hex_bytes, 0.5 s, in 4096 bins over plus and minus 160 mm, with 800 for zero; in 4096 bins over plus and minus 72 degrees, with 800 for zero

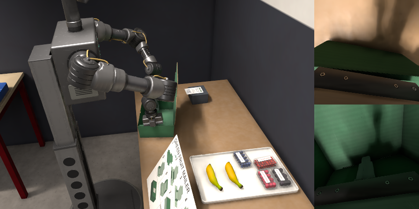R -62 1034 1274, 14 99 -3, 99 -14 -3, 0. L -53 1034 1525, 14 99 2, 99 -14 -3, 0. Base. Camera 1835, -3 55 84, 100 5 0

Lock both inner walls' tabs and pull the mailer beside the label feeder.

81584E75A8067A7819FFF7DB88075F7F884D81CFFF7FB800801
